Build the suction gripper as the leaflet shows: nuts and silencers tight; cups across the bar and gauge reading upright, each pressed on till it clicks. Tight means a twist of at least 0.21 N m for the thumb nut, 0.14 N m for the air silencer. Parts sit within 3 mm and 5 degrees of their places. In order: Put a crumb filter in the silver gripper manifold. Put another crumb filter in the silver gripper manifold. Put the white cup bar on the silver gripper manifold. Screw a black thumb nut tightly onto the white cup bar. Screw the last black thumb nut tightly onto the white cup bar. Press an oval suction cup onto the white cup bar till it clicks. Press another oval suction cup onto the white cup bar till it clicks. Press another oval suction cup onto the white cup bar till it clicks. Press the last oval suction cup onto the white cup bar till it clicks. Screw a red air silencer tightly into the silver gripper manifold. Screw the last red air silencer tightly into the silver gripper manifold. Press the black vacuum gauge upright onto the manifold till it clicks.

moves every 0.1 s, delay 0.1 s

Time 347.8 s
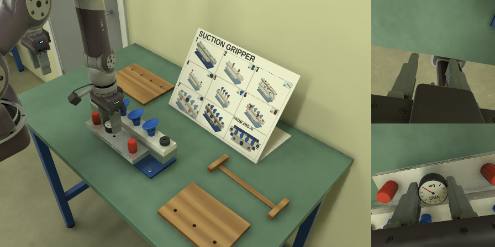C541 R445677449500600500429500570040e441551439 L383660499500600500572500430045e372536482

R499506503
hold
hold
hold
hold
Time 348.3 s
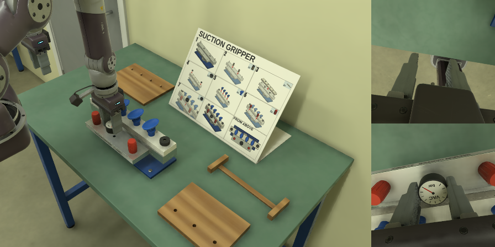C541 R445680450500600500429500570040e441554440 L383660499500600500572500430045e372536482

hold
R501499499
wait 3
R500502498
R500504498
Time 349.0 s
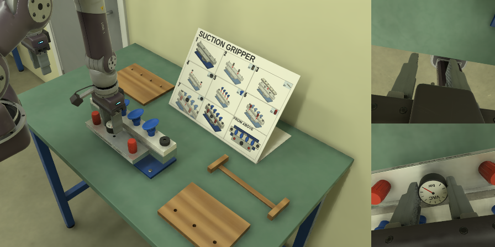C541 R445680450500600500429500570040e441554440 L383660499500600500572500430045e372536482

R499504498
R499503499
R499502499
hold
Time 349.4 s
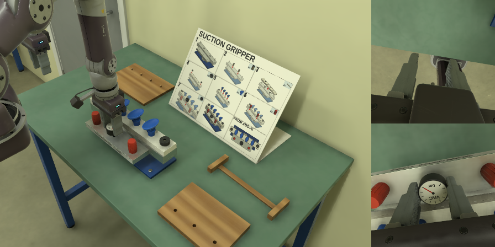C541 R445682450500600500429500570040e441555441 L383660499500600500572500430045e372536482

hold
hold
R500501499
R500502499
R500502498
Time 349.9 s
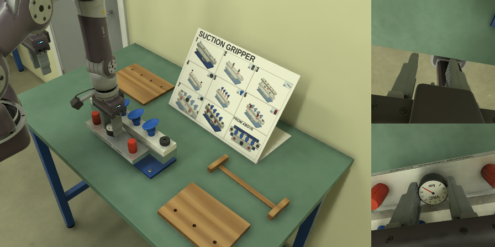C541 R445683450500600500429500570040e441556441 L383660499500600500572500430045e372536482

R500502498
R500502498
R499501498
hold
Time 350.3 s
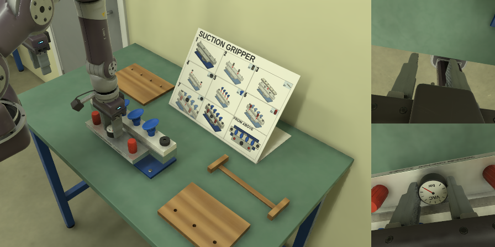C541 R445684450500600500429500570040e441557441 L383660499500600500572500430045e372536482

hold
hold
R500501499
R500502499
R500502499
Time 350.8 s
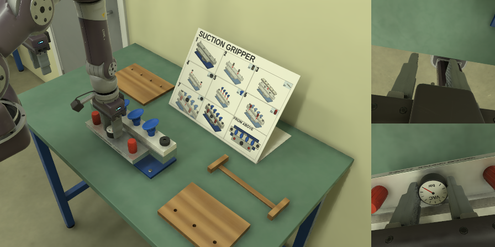C541 R445684450500600500429500570040e441558441 L383660499500600500572500430045e372536482

R500502499
hold
hold
hold
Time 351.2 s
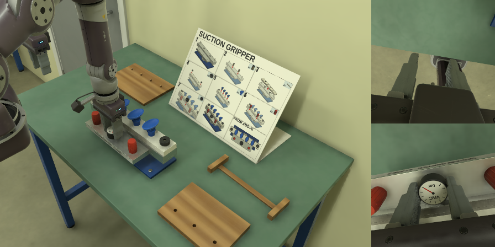C541 R445685450500600500429500570040e441559441 L383660499500600500572500430045e372536482

hold
R500500498
R500501498
R500502498
R500503499
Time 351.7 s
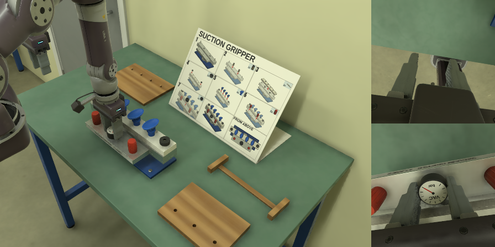C541 R445685450500600500429500570040e441559441 L383660499500600500572500430045e372536482

R500504498
R500505498
hold
hold
R500503498
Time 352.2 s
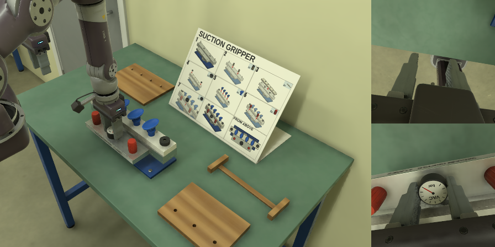C541 R445685450500600500429500570040e442559441 L383660499500600500572500430045e372536482

R500502498
R500500498
R500499498
R500498498
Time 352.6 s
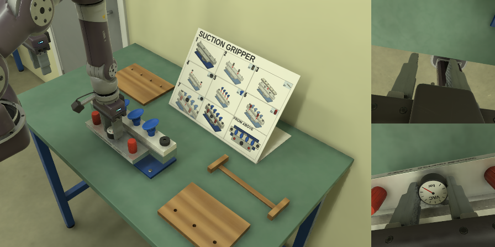C541 R445685450500600500429500570040e441559441 L383660499500600500572500430045e372536482

hold
hold
R500497498
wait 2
R500498498500500500514
R500499498500500500513
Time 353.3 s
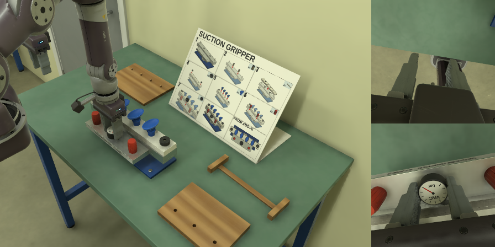C541 R445685450500600500429500570040e441559441 L383660499500600500572500430045e372536482

R500499498
hold
R500498499
R500495499
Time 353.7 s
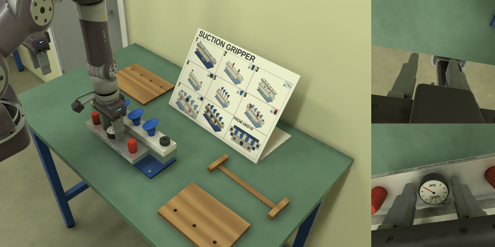C541 R445685450500600500429500570053e442558441 L383660499500600500572500430045e372536482

R499490499
R499486499
R499482497
R498480496500500500505
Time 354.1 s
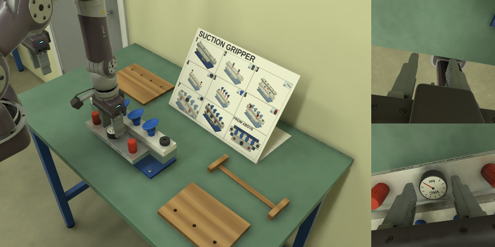C541 R445681450500600500429500570053e441555440 L383660499500600500572500430045e372536482

R497474495
R497468495499500500510
R497464496
R496463496500500500509
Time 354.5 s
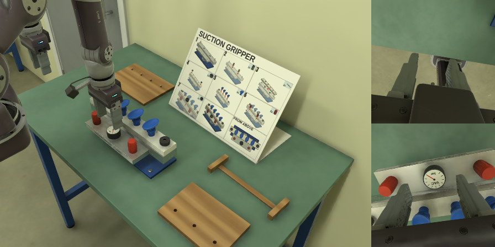C541 R444670449500600500429500570067e439544437 L383660499500600500572500430045e372536482

R496463496
R497464496500500500509
R497468496
R498473496499500500509
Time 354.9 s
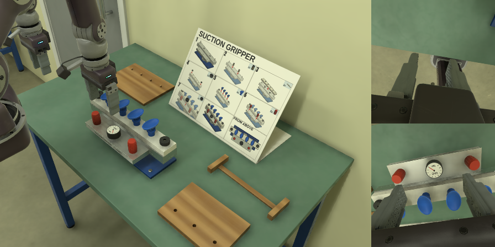C541 R443654448501600501429500570085e435530429 L383660499500600500572500430045e372536482

R498480496
R498486498
R499492499
hold
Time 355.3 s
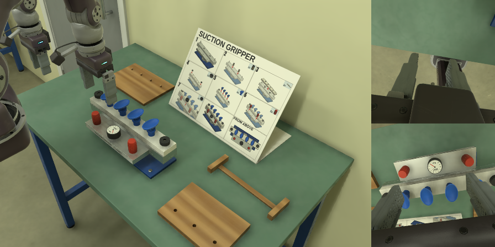C541 R442645447501600500429500570094e432523423 L383660499500600500572500430045e372536482

hold
hold
hold
hold
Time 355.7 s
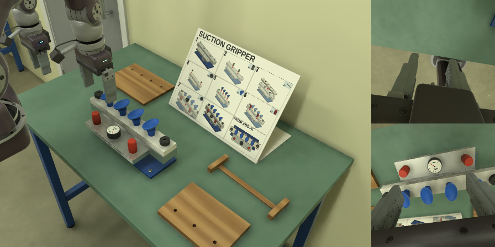C541 R442645447500600500429500570094e432523423 L383660499500600500572500430045e372536482

hold
hold
hold
hold
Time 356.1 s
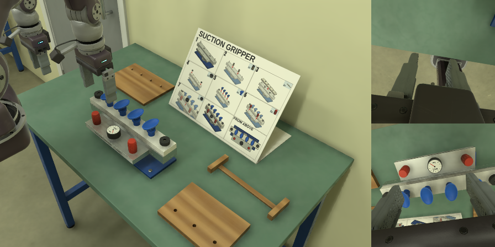C541 R442645447500600500429500570094e432523423 L383660499500600500572500430045e372536482

done
